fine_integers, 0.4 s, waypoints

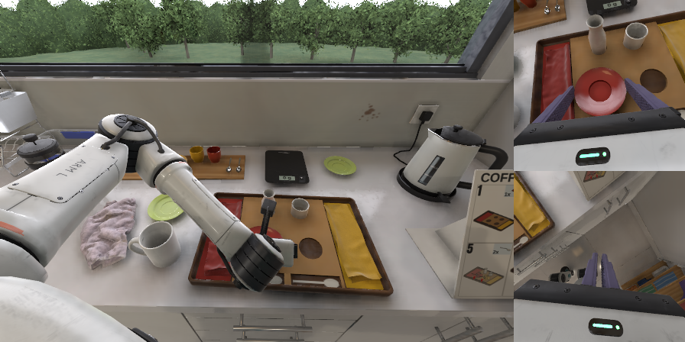R 326 -302 148, 14 -5 -99, -31 -95 0, 10. L 424 156 34, 57 22 -79, 35 -94 0, 121. Base. Head 26 39. Camera 147 37 526, 70 34 -63, 44 -90 0
32566,-30206,14828,30714,-4845,2289,1000,42410,15618,3411,-28226,-5159,-9532,12089,0,0,0,4511,6802

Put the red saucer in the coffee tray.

32656,-30139,14859,30683,-4974,2292,1000,42677,15525,3211,-28238,-5165,-9513,11517,0,2,-5,4509,6803
